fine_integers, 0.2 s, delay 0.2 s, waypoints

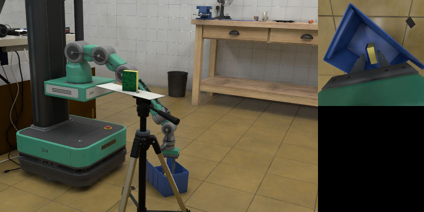R 596 84 88, 1 0 -100, -97 -24 -1, 42. Camera 1350 -1528 954, -44 86 -26, 89 46 3
59643,8396,8775,-24713,19309,-116,4247

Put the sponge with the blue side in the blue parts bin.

59612,8508,17340,-24744,19312,-54,5873
